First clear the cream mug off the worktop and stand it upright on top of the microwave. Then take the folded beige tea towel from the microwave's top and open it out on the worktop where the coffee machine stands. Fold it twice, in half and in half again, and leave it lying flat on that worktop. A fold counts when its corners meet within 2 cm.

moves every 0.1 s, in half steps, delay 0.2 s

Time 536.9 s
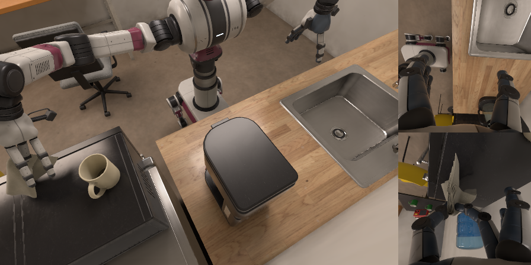C559 R382617301473587458585501447002t500468645i523581644m500487639r477579645e394605395 L602635426500600500547500412126t500576645i523426647m500426647r477426647e624577503

Ri500499500
R501500499i500498501
hold
hold
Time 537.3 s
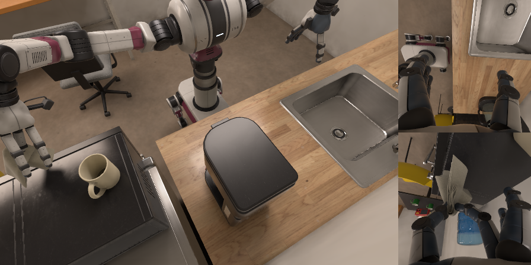C559 R383611304472587458585502447002t500468645i523579645m500487639r477577645e395602396 L602635426500600500547500412126t500576645i523426647m500426647r477426647e624577503

hold
hold
hold
hold
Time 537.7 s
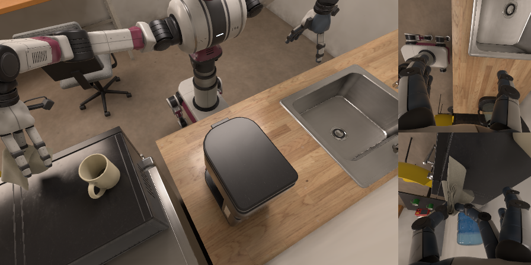C559 R384611303472587459585502447002t500468645i523578645m500487639r477577645e395602396 L602635426500600500547500412126t500576645i523426647m500426647r477426647e624577503

hold
hold
hold
hold
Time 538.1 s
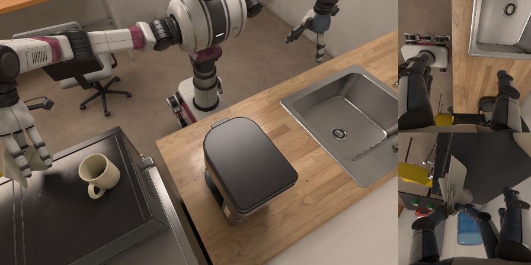C559 R383611303472587459585502447002t500468645i523578645m500487639r477577645e395602396 L602635426500600500547500412126t500576645i523426647m500426647r477426647e624577503

hold
hold
hold
hold
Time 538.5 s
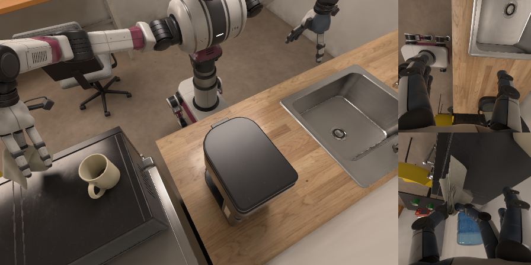C559 R383611303472587459585502447002t500468645i523578645m500487639r477577645e395602396 L602635426500600500547500412126t500576645i523426647m500426647r477426647e624577503

hold
hold
hold
hold
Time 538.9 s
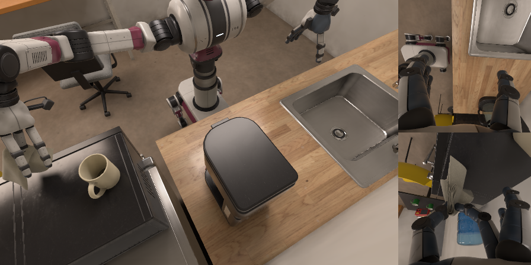C559 R383611303472587459585502447002t500468645i523578645m500487639r477577645e395602396 L602635426500600500547500412126t500576645i523426647m500426647r477426647e624577503

hold
hold
hold
hold
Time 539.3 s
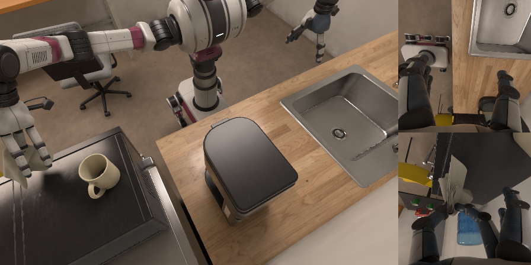C559 R383611303472587459585502447002t500468645i523578645m500487639r477577645e395602396 L602635426500600500547500412126t500576645i523426647m500426647r477426647e624577503

hold
hold
hold
hold
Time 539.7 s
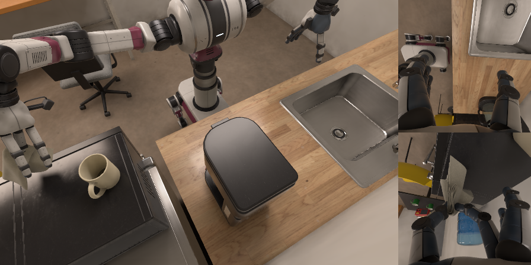C559 R383611303472587459585502447002t500468645i523578645m500487639r477577645e395602396 L602635426500600500547500412126t500576645i523426647m500426647r477426647e624577503

hold
hold
hold
hold
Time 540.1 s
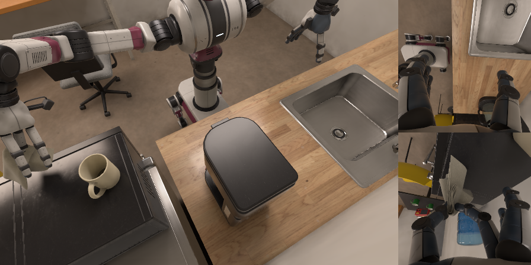C559 R383611303472587459585502447002t500468645i523578645m500487639r477577645e395602396 L602635426500600500547500412126t500576645i523426647m500426647r477426647e624577503

hold
hold
hold
hold
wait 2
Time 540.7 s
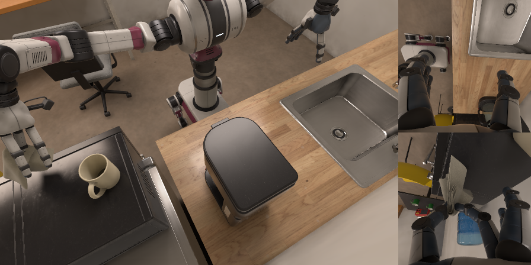C559 R383611303472587459585502447002t500468645i523578645m500487639r477577645e395602396 L602635426500600500547500412126t500576645i523426647m500426647r477426647e624577503

hold
hold
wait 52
R523500525513496493500
R550498549527492485500e511490495
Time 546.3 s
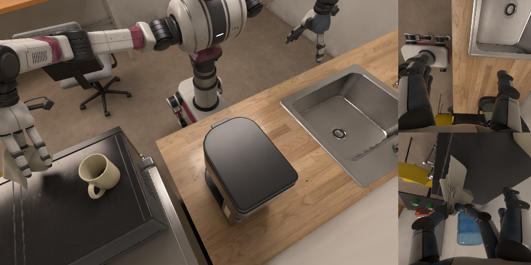C559 R383611303472587459585502447002t500468645i523578645m500487639r477577645e395602396 L602635426500600500547500412126t500576645i523426647m500426647r477426647e624577503

R562496560533492483500
R562500560534492481500
R562500557534490481500e517478500
R562502557533490480500e515458510
